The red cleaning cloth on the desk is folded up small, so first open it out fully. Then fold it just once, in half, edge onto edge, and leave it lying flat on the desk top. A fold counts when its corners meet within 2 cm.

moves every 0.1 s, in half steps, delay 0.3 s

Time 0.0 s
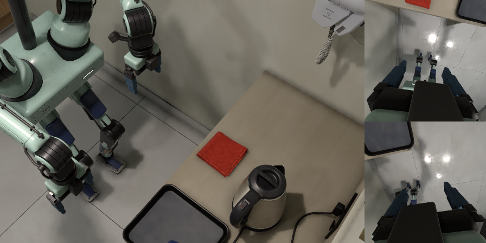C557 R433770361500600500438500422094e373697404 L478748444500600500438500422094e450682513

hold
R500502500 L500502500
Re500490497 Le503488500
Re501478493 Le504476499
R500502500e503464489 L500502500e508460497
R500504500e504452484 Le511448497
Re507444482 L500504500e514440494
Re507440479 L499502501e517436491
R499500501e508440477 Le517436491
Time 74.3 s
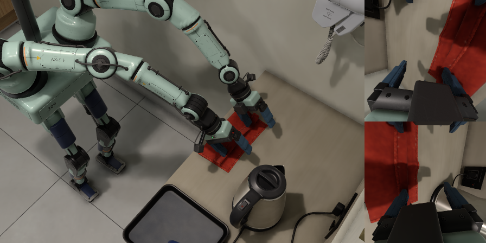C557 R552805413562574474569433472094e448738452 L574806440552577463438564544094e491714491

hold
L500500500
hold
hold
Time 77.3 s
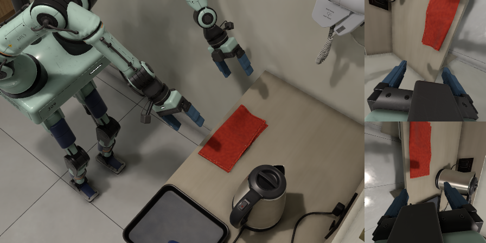C557 R512780424562574474569433471094e425681447 L555781476552576463438564544094e480682528

L506508489
L513518473
L527536445
L536550423
L543560411
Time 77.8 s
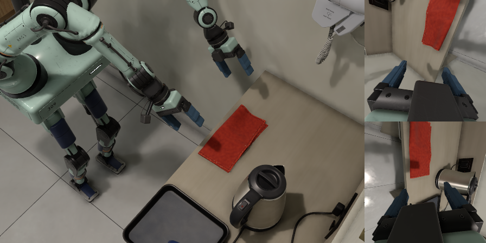C557 R512780424562574474568433471094e425681447 L555781476552576463438564544094e480682528

L543564414
L538564428
L531562446
L524558465
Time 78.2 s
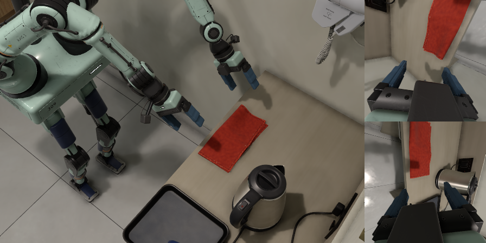C557 R512780424562574474568433471094e425681447 L559787467552577462438564544094e485688519

L518552479
L516546487
L514538489
L516530487
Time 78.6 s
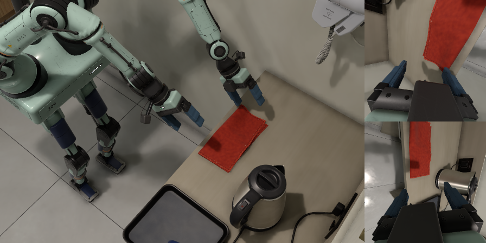C557 R512780424562574474568433471094e425681447 L565797457552577463438564544094e490698509

L517524486
L517518486
L517514486
L516510487
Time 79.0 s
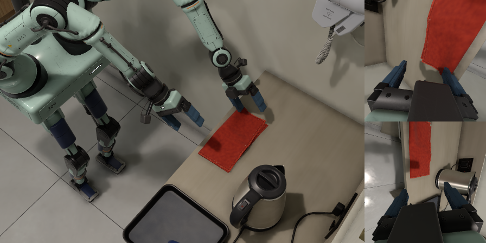C557 R512780424562574474568433471094e425681447 L567803455552577463438564544094e493704507

L511506491
L508502494
hold
L501502499
